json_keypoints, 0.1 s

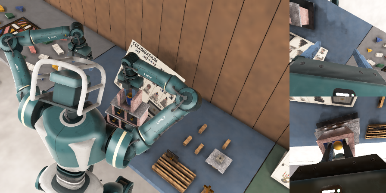R 318 -105 286, 0 0 -100, -10 -99 0, 30. L 396 212 281, 0 0 -100, 10 99 0, 104. Base. Camera -486 -507 1308, 61 25 -75, 42 -91 4
{"right": {"points": [318.3, -105.4, 406.4, 320.7, -80.1, 286.4, 315.4, -130.2, 286.3]}, "left": {"points": [396.5, 211.9, 401.0, 402.7, 273.7, 281.2, 390.1, 150.5, 280.9]}, "base": [0.0, 0.0, 0.000]}

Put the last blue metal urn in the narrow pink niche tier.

{"right": {"points": [318.3, -105.5, 422.6, 321.3, -73.9, 302.7, 314.8, -136.5, 302.5]}, "base": [0.0, -0.2, 0.000]}
